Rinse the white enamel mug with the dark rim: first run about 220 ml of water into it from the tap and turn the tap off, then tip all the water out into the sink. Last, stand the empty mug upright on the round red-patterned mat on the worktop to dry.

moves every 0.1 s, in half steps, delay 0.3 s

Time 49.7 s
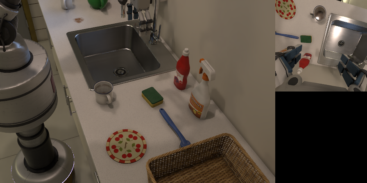C545 R506660510500600500463500593120e428572493

hold
R498506504503502500500
R497516508504504499500
R492536515509508498500
R487554522516512497500
R480570526520520495500
R477578526523526496500
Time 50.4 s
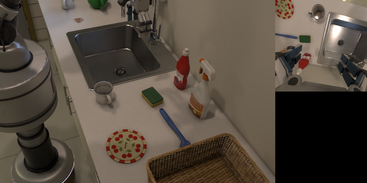C545 R505662511500600502465498594120e428572493

R470582521522532494500
R470578511519534494500
R466572501515536492500
R465566491510538493500
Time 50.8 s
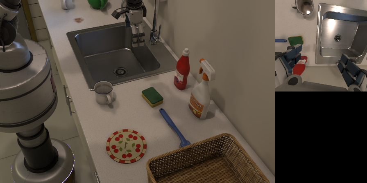C545 R502675516504599514476488596120e428572492

R461562481506538495500
R459560472504538496500
R455556462499538496500
R452552452495538497500
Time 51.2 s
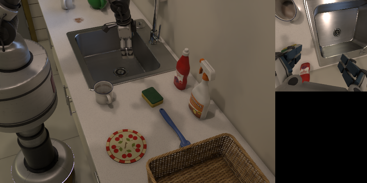C545 R494691516514596522504477597120e428572491

R446546446492536497500
R441542440490536498500
R436538434487536498500
R432536432485536498500
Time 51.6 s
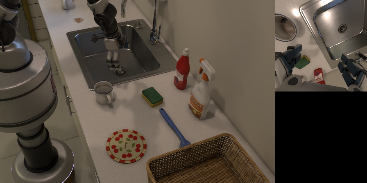C545 R485703508522596517529477593120e428571490

R431530435486534496500
R437524441488528495500
R450516453490522495500
R464510468493514498500
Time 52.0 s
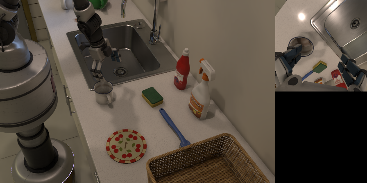C545 R472710495526596502552484584120e427571489

R480506483494508500500
hold
hold
hold
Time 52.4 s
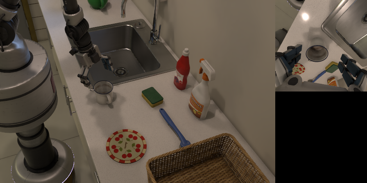C545 R463712486529596493563487577120e427571489

R500500500
hold
R501504499
R503510497496498498500
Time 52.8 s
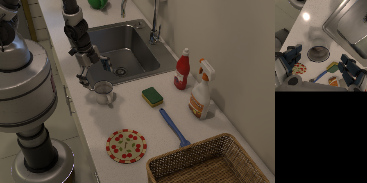C545 R462713486529595491564488576120e427571489

R509522495492496497500
R513534491486492494500
R518546487484490491500
R519554483479490489486
R519554483478490487500
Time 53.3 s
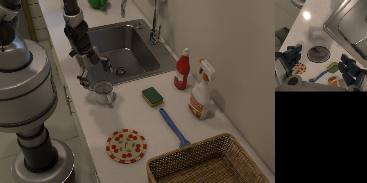C545 R463715485530595489562489577120e430573490

R516550485479490489500
R512538489485492492500
R509526492490496495500
R504512496496498496500
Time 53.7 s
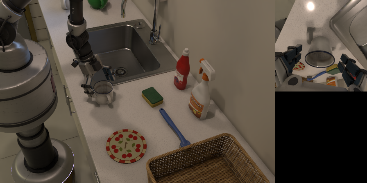C545 R467725482537590479556496583117e442585495

R501504499497498497500
hold
R500500500500500500460
R500500500500500500460
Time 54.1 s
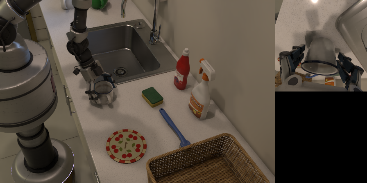C545 R469731480542587474553500585106e448593498

R500500500500500500460
R500500500500500500463
hold
hold
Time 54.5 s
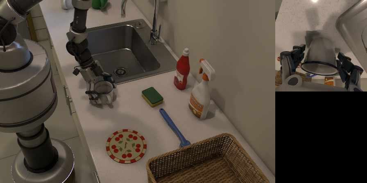C545 R469731480543587474552500585102e448594499

hold
hold
hold
R500488500
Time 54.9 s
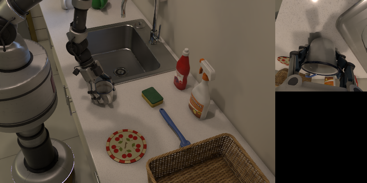C545 R469731480543587474552500585083e448594499

R500470500
R500452500
R500442500
R500454500
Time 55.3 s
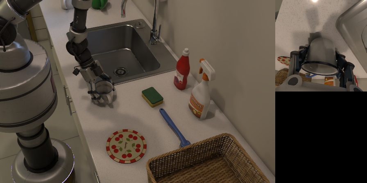C545 R469731480543587474552500585082e448593498

R500478500
hold
hold
hold
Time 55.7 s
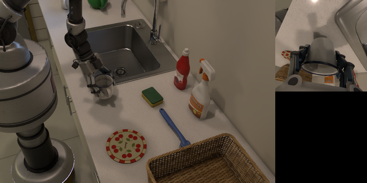C545 R469720480543587474552500585082e439583496

R504498507500498500500
R510498518500492500500
R521498532500484500500
R527500545500478500500
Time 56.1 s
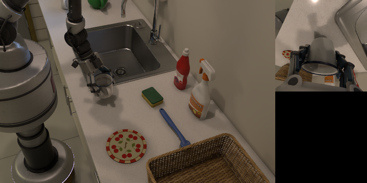C545 R469720480543587474552500585082e439582497

R538500560500470500500
R544500573500464500500
R548500581500460500500
R544500582503460500500
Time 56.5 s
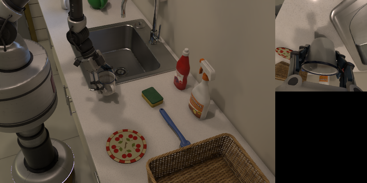C545 R473720486545587478544500590082e438582499

R539502583503460500500
R535504587501460499500
R530506591500462500500
R527510594500462500500
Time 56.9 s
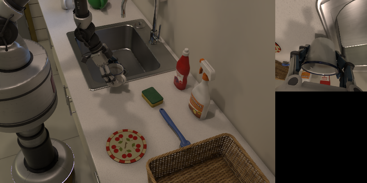C545 R481720500549587488522501598082e438583504

R523516592500462500500
R519524590503462500500
R516536593503462500500
R511548590501464501500
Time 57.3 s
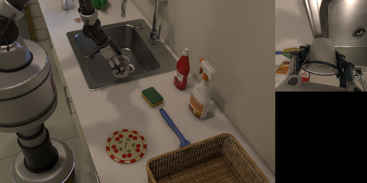C545 R488722520550587504491501600082e438586510

R506558588500466500500
R502566587501468499500
R500570584501472499500
R497572581503476500500
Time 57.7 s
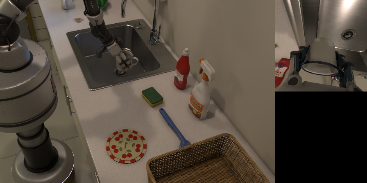C545 R492729539547587517466500594082e441594517

R494572578501480501500
R492574575501482501500
R490572573500484500500
R489572569501488499500
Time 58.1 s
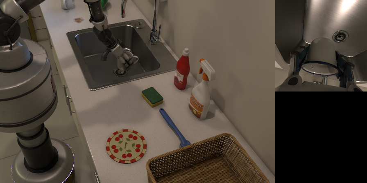C545 R492743556543587526448500585082e445609527

R489568563501490499500
R490564555500490500500
R492554539500492500500
R496546525
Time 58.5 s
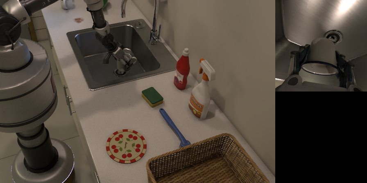C545 R490758571539587530438500579082e445624536

R498534513503498500500
R498524504
R500516500
R500510500
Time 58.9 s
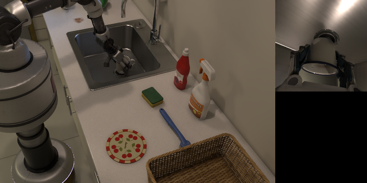C545 R489770580538587532434501575082e443637541

hold
hold
R499504499500500500524
hold
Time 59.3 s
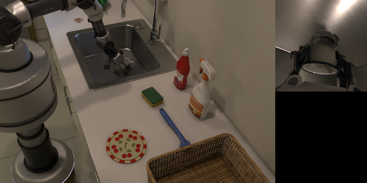C545 R489774581538586533434500575082e443641541

hold
hold
hold
hold
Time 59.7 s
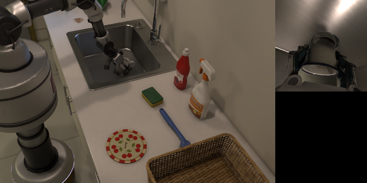C545 R488774581538586533434500575090e443641541

hold
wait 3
R499490499
R497478497
R493460495
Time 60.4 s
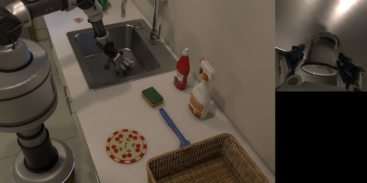C545 R488774581538586533434500575108e443641541

R492444491500500500460
R498424486501500499460
R508414479505502493460
R524410473509504489460
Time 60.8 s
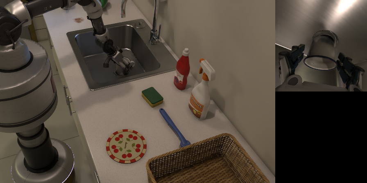C545 R487768580538586534434500575108e443637541

R540408467512506484460
R555406462515508481460
R562408461518508478461
R566410468518506478500
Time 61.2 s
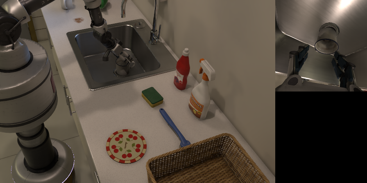C545 R490751576543582537435500576080e443621537

R568410477518504478500
R571410493518502481500
R572410505519500483500
R573408515518498484500
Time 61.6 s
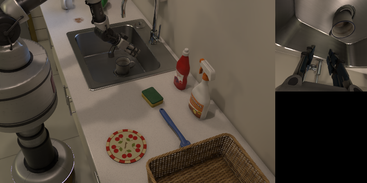C545 R503732569556570544439500579044e445610528

R571414522518496484500
R569426527515496487500
R564448529513496491500
R561474532510498493500
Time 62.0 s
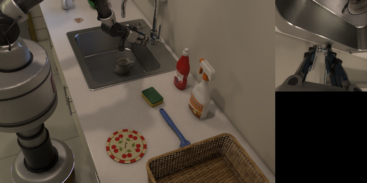C545 R517713570564557552438497578037e445603520

R552498534506498495500
R542516532
R532520530
R521518521
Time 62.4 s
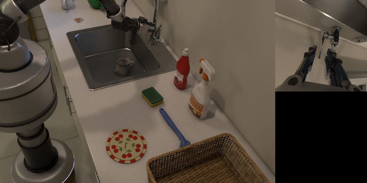C545 R530704576566548558436494577037e447603518

R512512513
R505508506
R501502501
hold
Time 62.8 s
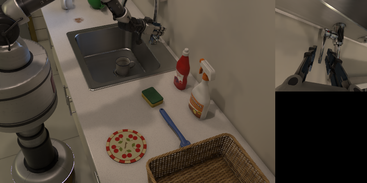C545 R537707582566547559435495576037e450611520

hold
R500500500500500500463
hold
hold
hold
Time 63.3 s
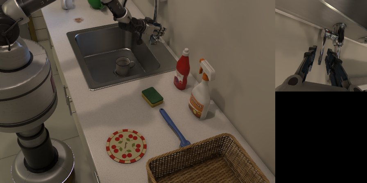C545 R537708582566547559436495576037e450612521

R501500499
hold
hold
hold
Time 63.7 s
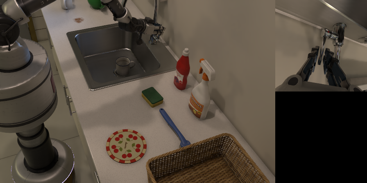C545 R537708582566547559436495576022e450612521

R500500500
hold
hold
hold
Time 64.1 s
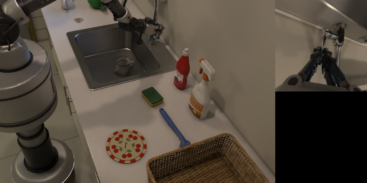C545 R537708582566547559436495576011e450612521

R493502498505500490500
R485502495508500479500
R476504492512500468500
R472506490512500465500
R472508490512500462500
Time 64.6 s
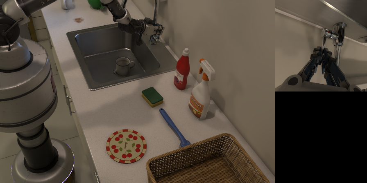C545 R537708582568543560435495576011e450613521

R472510490511500464500
R475510490510500467500
R479510492507500472500
R486508494505500482500
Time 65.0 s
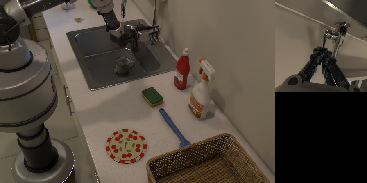C545 R532709580575519563435503576011e452620523

hold
R496502498
hold
hold
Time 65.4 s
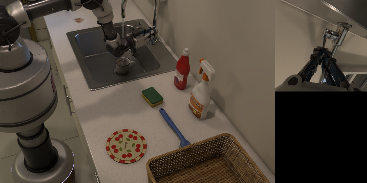C545 R529710579577502564436509577011e454631524

hold
hold
hold
hold
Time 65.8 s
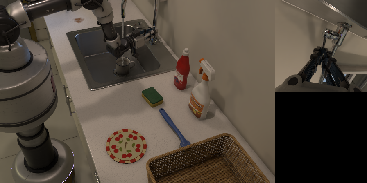C545 R529710579577502564436509577011e454632524

hold
hold
hold
hold
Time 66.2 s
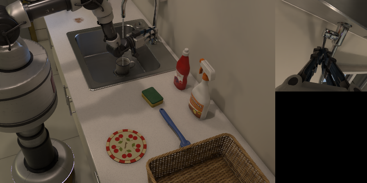C545 R529710579577502564436509577011e454632524

hold
hold
hold
hold
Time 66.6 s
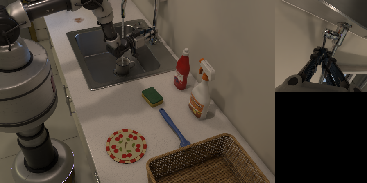C545 R529710579577502564436509577011e454632524

hold
hold
hold
hold
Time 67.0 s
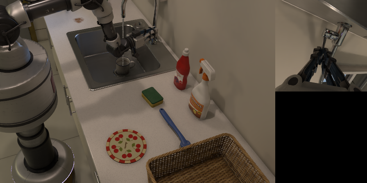C545 R529710579577502564436509577011e454632524

hold
hold
hold
hold
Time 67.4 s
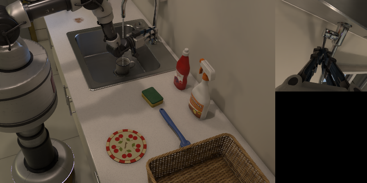C545 R529710579577502564436509577011e454632524

hold
hold
hold
hold
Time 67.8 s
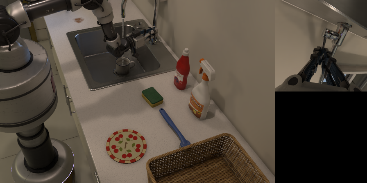C545 R529710579577502564436509577011e454632524

hold
hold
hold
hold
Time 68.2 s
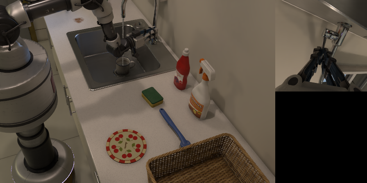C545 R529710579577502564436509577011e454632524

hold
hold
hold
hold
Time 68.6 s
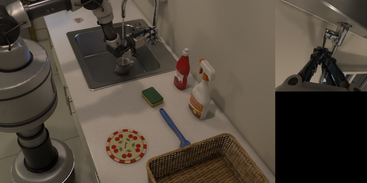C545 R529710579577502564436509577011e454632524

hold
hold
hold
hold
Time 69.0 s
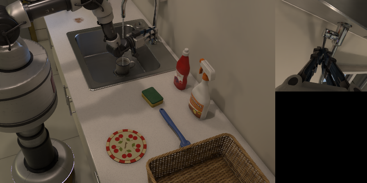C545 R529710579577502564436509577011e454632524

hold
hold
hold
hold
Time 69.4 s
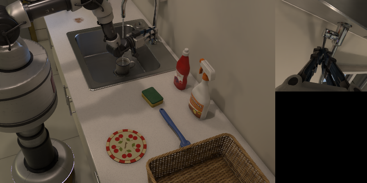C545 R529710579577502564436509577011e454632524

hold
hold
hold
hold
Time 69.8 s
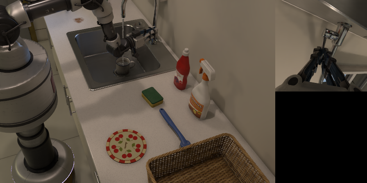C545 R529710579577502564436509577011e454632524

hold
hold
hold
hold
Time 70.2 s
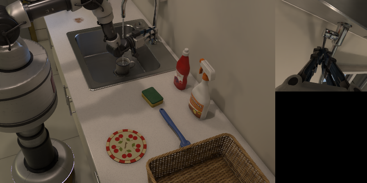C545 R529710579577502564436509577011e454632524

hold
hold
R505498503491502514500
R514492506486502529500
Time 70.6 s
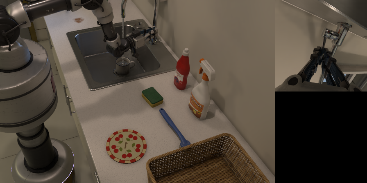C545 R529710579577502564436509577011e454632524

R524490508484500536500
R529490512487500536500
R529492512488500535500
R530494513488500535500
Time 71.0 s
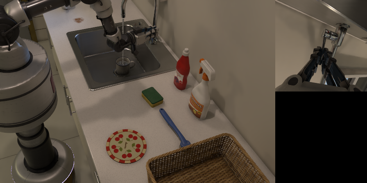C545 R530709579576516563436506577011e453626524

R529498514488500535500
R529500514488500535500
R525502513490500531500
R522504510492500524500
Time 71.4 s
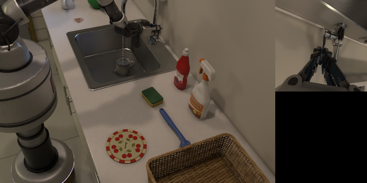C545 R534708581570539560435498576011e450614521

R519504507499504514500
R518504505504504507500
hold
hold
